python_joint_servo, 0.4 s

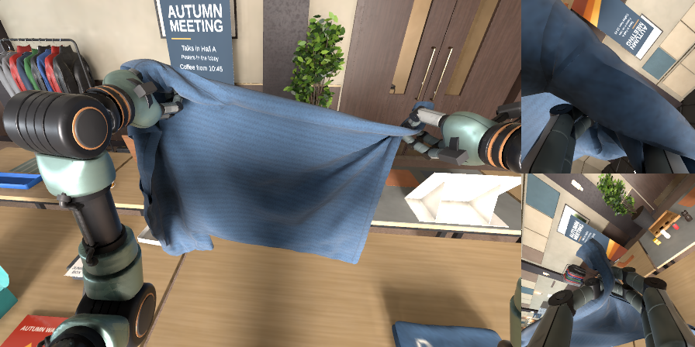R joints 46 24 124 38 -89 154, 612 -234 1525, 92 31 -24, 0 -61 -80, 0, tips 0 -6 143, 12 7 144, -12 8 144. L joints 52 5 128 8 -91 -146, 611 232 1595, 100 -8 -4, 7 51 86, 0, tips 0 5 142, 12 -8 145, -12 -7 145. Torso joints 916. Base. Head 6 32. Camera 143 8 1700, 85 8 -53, 10 -100 0
right.servo_j([0.810, 0.415, 2.171, 0.662, -1.546, 2.685])
right.gripper.move(0.000)
right.move_thumb(0.000, -0.006, 0.143)
right.move_index(0.012, 0.007, 0.144)
right.move_middle(-0.012, 0.008, 0.144)
left.servo_j([0.903, 0.088, 2.225, 0.148, -1.590, -2.550])
left.gripper.move(0.000)
left.move_thumb(0.000, 0.005, 0.142)
left.move_index(0.012, -0.008, 0.145)
left.move_middle(-0.012, -0.007, 0.145)
torso.move(0.916)
base.move(0.000, 0.000, 0.000)
head.move(0.099, 0.551)

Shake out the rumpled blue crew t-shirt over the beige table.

right.servo_j([0.843, 0.349, 2.085, 0.626, -1.639, 2.615])
right.move_thumb(0.000, 0.012, 0.132)
right.move_index(0.012, -0.008, 0.137)
right.move_middle(-0.012, -0.008, 0.137)
left.servo_j([0.958, 0.077, 2.131, 0.140, -1.730, -2.519])
left.move_thumb(0.000, -0.013, 0.132)
left.move_index(0.012, 0.008, 0.137)
left.move_middle(-0.012, 0.008, 0.138)
